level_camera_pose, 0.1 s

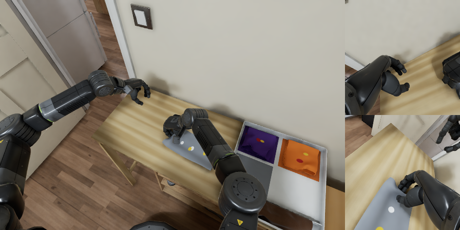R -33 758 430, 4 100 -2, -83 4 56, 15, tips 15 33 125, 24 64 125, 7 61 125, -10 40 66, -21 39 60. L -159 627 544, 24 97 -4, -49 9 -87, 29, tips 15 -24 124, 24 -68 126, 6 -69 125, -10 -40 66, -21 -39 60. Base. Camera 1613, -4 81 58, 100 5 0
R492689357504600498417504556015t500500500i500500500m500500500r500500500l500500500 L460657386524597496451509413029t500500500i500500500m500500500r500500500l500500500 B500500500

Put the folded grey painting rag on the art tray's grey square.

R492690357504600498417504556005t500506499i499495500m500495500r500501500 Li500499500l500500499
